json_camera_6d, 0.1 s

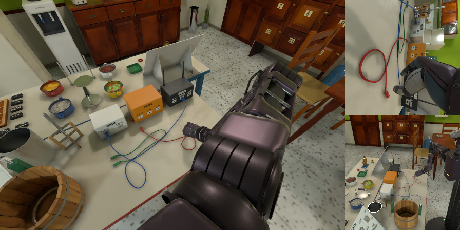R 90 79 742, 15 -4 99, -98 -17 14, 18, tips 12 18 105, 13 60 105, 6 37 62, -8 34 55, -18 33 50. Base. Head -52 51. Camera 687, 0 -63 -78
{"arm": {"position": [0.090, 0.079, 0.742], "rotation": [-0.164, 0.984, 0.064, -0.975, -0.172, 0.139], "gripper": 0.018, "thumb": [0.012, 0.018, 0.105], "index": [0.013, 0.060, 0.105], "middle": [0.006, 0.037, 0.062], "ring": [-0.008, 0.034, 0.055], "little": [-0.018, 0.033, 0.050]}, "base": [0.000, 0.000, 0.000], "head": [-0.912, 0.887]}

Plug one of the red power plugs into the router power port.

{"arm": {"position": [0.107, 0.062, 0.760], "rotation": [-0.096, 0.992, 0.081, -0.992, -0.102, 0.075], "gripper": 0.019, "thumb": [0.013, 0.017, 0.105], "index": [0.012, 0.060, 0.105], "middle": [0.006, 0.037, 0.062], "ring": [-0.008, 0.034, 0.056], "little": [-0.017, 0.033, 0.050]}, "base": [0.000, 0.000, 0.001], "head": [-0.911, 0.887]}
